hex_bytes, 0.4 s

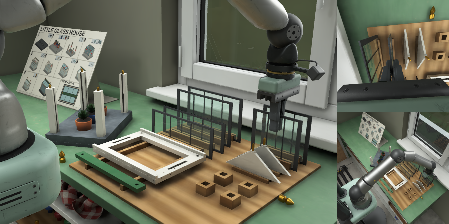R 255 321 846, 0 100 0, -72 0 -70, 6. Camera 1209, 0 32 95, 100 0 0

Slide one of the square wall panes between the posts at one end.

8057FA7B8800800800FFF
